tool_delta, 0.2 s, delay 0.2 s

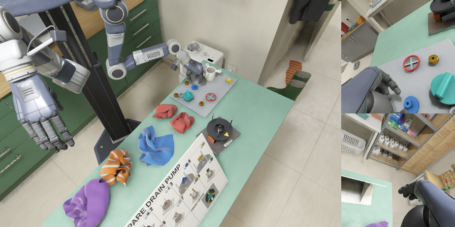R -296 439 284, 0 100 0, 44 0 -90, 96, tips 15 -12 123, 21 106 124, 4 106 125, -13 107 122, -28 104 102. L 70 907 836, 0 100 0, -96 0 28, 19, tips 15 -23 124, 15 -70 125, 7 -44 74, -10 -40 66, -21 -39 59. Base. Camera 966, -6 82 57, 100 7 0

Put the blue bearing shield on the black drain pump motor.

R500500500500500500500 L500500528500500501501t500500500i500500500m500500500r500500499l500500500 B500500500
